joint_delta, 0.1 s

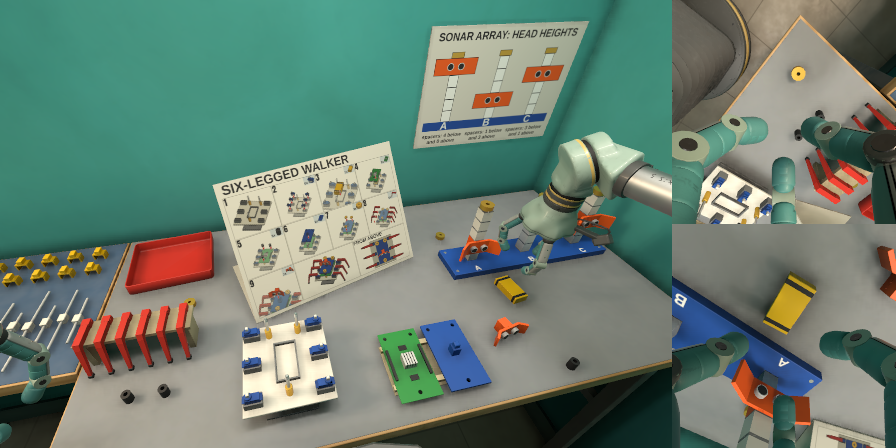R joints 85 68 -88 79 -122 96 67, 516 -525 119, 14 -1 -99, -9 100 -2, 58, tips 0 -37 147, 32 18 147, -32 18 147. L joints 81 63 -60 133 -131 139 87, 344 292 225, 0 0 -100, 36 93 0, 28, tips 0 23 147, 19 -11 147, -19 -11 147. Torso joints 357. Base. Head -13 38. Camera 109 -21 604, 76 -18 -62, -23 -97 0

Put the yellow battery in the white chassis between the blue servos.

R500501500502500500501501t500500500i500500500m500500500 L501499499500499501500499t500501500i500499500m500500500 B500500500 E500500
